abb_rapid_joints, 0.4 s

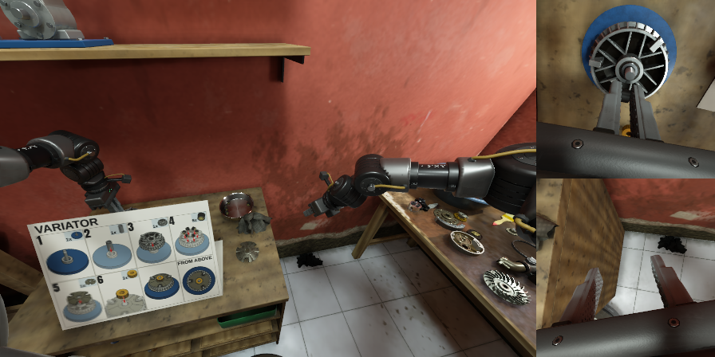R joints 97 25 -113 101 -45 -14 124, 607 -94 103, 39 31 -87, 63 -78 0, 55. L joints 104 59 -128 60 -71 19 23, 506 646 91, 0 0 -100, -93 -36 0, 11. Torso joints 734. Base. Camera 135 12 622, 77 11 -63, 14 -99 0
T_ROB_R: MoveAbsJ [97.3,24.5,-112.7,100.5,-44.9,-14.5,123.7], vmax, fine, tool0;
T_ROB_R: g_MoveTo 55.1;
T_ROB_L: MoveAbsJ [104.3,59.1,-128.2,59.9,-70.7,18.9,23.0], vmax, fine, tool0;
T_ROB_L: g_MoveTo 11.3;
Set_torso [734.4];
Set_base [0.0,0.0,0.0];

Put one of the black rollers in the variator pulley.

T_ROB_L: MoveAbsJ [101.4,58.8,-127.6,59.3,-68.2,18.9,23.1], vmax, fine, tool0;
T_ROB_L: g_MoveTo 0.0;
